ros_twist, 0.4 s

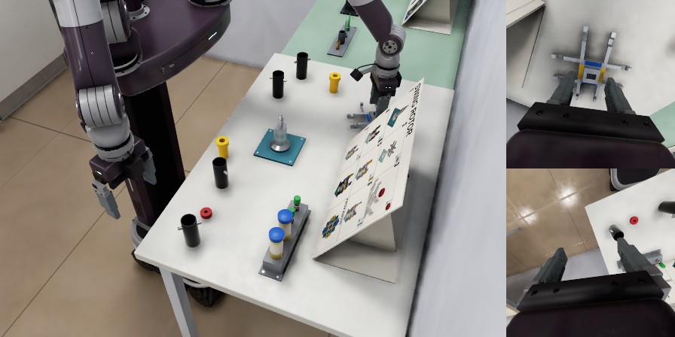R 323 -433 242, 0 0 -100, 0 100 0, 94. L 569 303 59, 0 0 -100, -60 80 0, 56. Base. Camera 858 -773 920, -39 56 -73, 84 55 -3

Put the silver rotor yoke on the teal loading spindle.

right_twist: {linear: {x: 0.000, y: -0.001, z: 0.000}, angular: {x: 0.00, y: 0.00, z: 0.00}}
right_gripper: {position: 0.094}
left_twist: {linear: {x: -0.002, y: 0.002, z: -0.010}, angular: {x: 0.00, y: 0.00, z: 0.00}}
left_gripper: {position: 0.056}
cmd_vel: {linear: {x: 0.000, y: 0.000}, angular: {z: 0.000}}
